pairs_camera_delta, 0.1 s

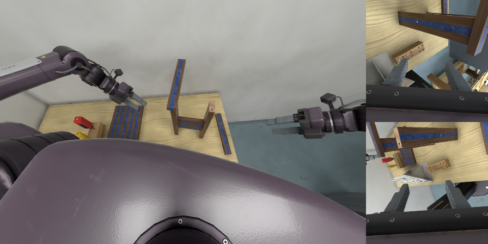R 328 18 444, -68 14 72, 68 47 56, 66. L -208 -80 588, 64 47 61, 73 -15 -66, 68. Base. Camera 892, 0 -43 -90

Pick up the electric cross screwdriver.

R: position x=-2 y=+0 z=-1 rotation rx=+0.0 ry=+0.1 rz=+0.0 | L: position x=-59 y=+5 z=+14 rotation rx=+0.0 ry=-6.0 rz=+1.0 | base forward=+0 left=+0 turn_left=+0.0
